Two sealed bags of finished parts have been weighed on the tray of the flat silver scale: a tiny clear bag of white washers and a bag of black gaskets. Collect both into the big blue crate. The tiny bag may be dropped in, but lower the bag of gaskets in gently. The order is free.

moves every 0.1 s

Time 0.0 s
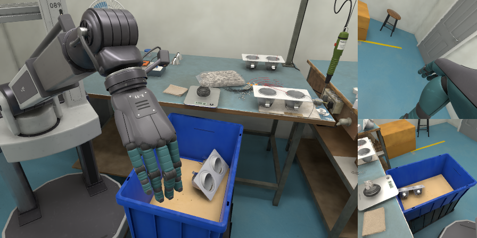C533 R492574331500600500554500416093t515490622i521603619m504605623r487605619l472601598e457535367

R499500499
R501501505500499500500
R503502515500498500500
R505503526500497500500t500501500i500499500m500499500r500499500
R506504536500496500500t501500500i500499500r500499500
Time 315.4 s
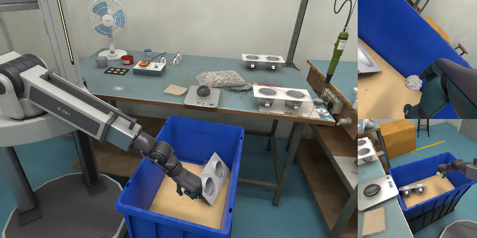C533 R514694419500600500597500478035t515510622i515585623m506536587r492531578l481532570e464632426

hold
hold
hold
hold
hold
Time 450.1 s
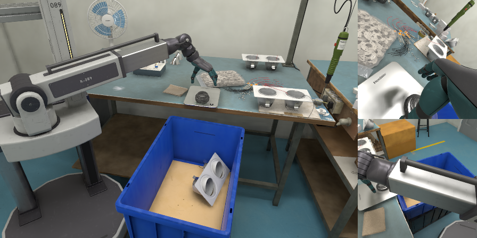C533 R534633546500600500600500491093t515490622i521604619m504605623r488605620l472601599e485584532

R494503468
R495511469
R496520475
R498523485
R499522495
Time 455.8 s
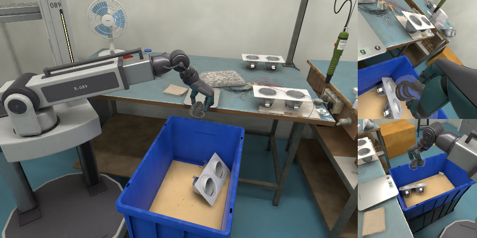C533 R526631478493600498599508511021t516522623i521557621m504560623r487554620l472555607e477582467

R495504446499494503500
R495508447499495502500
R495511447499495502500
R495516448499495502500
R495520450499495503500
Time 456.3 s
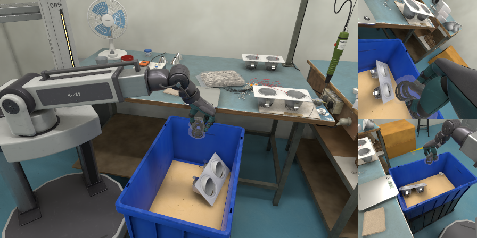C533 R523636449489599496597512521021t516522623i521557621m504560623r487554620l472555607e477586443

R496526453499495503500
R496531457499495502500
R497537462499495502500
R497541467499495502500
R498545472499494502500
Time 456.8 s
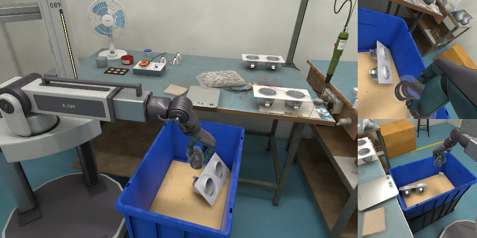C533 R520655427485599494594516531021t516522623i521557621m504560623r487554620l472555607e478601423

R498547477499494502500
R499549482499495502500
R499551487499495502500
R499552491499496502500
R500552494500497501500
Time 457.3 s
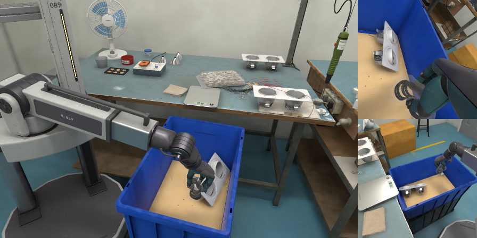C533 R519683418482598492590520539021t516522623i521557621m504560623r487554620l472554607e481623415

R500552496
R500552498
R500552499
R500551500499500500500
R500547500
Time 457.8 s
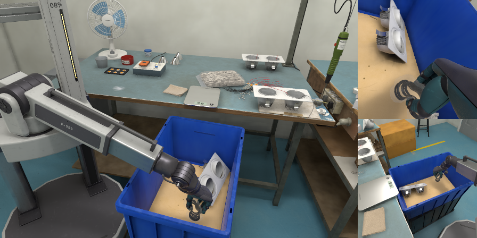C533 R519712417481598491589521541021t516522623i521557621m504560623r487554620l472554607e483648414

R500541500
R500534499
R500528499
R500523499
R499518500
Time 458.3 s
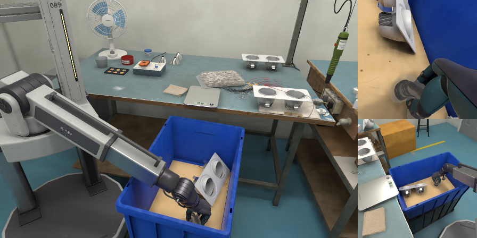C533 R519731417481598491589521541021t516522623i521557621m504560623r487554620l472554607e484664413

R500510500
R500505500
hold
hold
hold
R500501499t499503499i500501500m500502500r500501500l500502500
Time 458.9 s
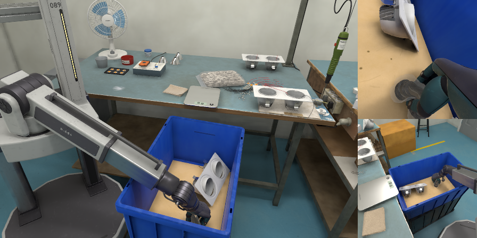C533 R519734417481598491589521540021t516522623i521557621m504560623r487554620l472554607e484667414

Rt499497500i500512502m500512501r500509501l498512501
Rt499490499i500524502m500520500r500525501l499527499
Rt499487500i500526501m500522500r500529500l499527498
Rt500489499m500515499r501520498l502518497
Rt500495499m500511499r500509498l502509498
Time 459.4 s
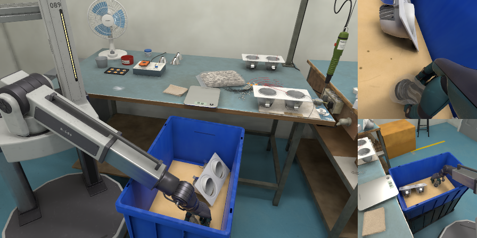C533 R520734417481598491589521540057t515510622i521583623m504581623r487583620l471583606e484667413

Ri500504499m500509499r500504499
hold
Rt500496501i500508499m500510500r500506500l500504498
R500499500t500493501i500511499m500514500r500508500l500507497
R500498500t500490500i500514497m500518499r500511500l500508497
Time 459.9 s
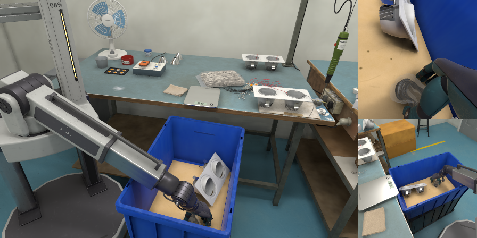C533 R520733417482598491589520540072t515505622i521593622m504592622r487590620l472591604e484666414

R500497499t500489500i500508498m500519499l500508496
R500495499t500489500i500506498m500518498r500509500l499508496
R499492499t500492500i500503499m500506500r500509500
R499487499m500496501
R500482499t500498500m500493502l500501499
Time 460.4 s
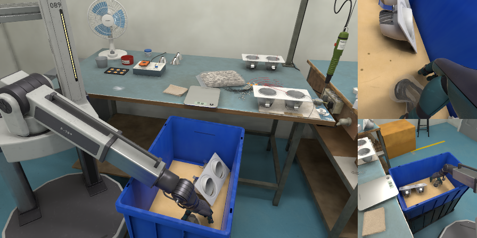C533 R519730417481598491589521540093t515491622i521603619m504610621r487605620l471601599e484663414

R500474499
R500466500m500498501
R500457499
R499451499
R499447497
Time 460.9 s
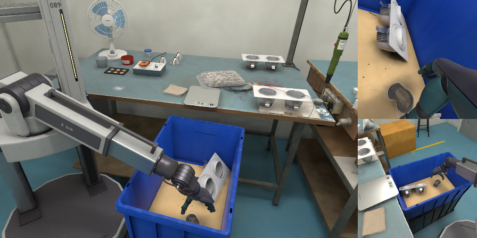C533 R519710417482598491589521540093t515490622i521603619m504606623r487606619l471601598e483646414

R499446496
R500446494
R500446493
R499447491
R498447489
